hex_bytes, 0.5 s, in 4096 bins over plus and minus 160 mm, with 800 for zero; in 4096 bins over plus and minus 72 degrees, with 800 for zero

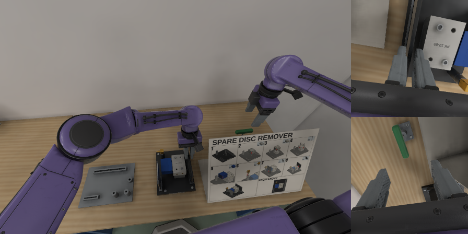R 309 443 385, -1 100 1, -1 1 -100, 68. L 59 604 297, 3 97 -26, -99 0 -12, 14. Base. Camera 704, 0 76 65, 100 0 0

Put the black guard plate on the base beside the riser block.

80080080080080080047C82E80368F800800800D8B800800800
